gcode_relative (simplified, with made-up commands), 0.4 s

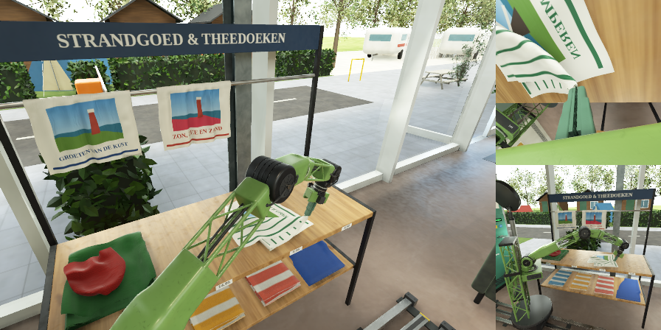R 1007 -251 850, -29 24 -93, 71 -60 -37, 2. Base. Camera -6 -406 1633, 81 37 -46, 41 -91 0

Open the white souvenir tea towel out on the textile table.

G91 G1 X16.4 Y-6.6 Z-21.9 A0.0 B0.0 C0.0 S0.0
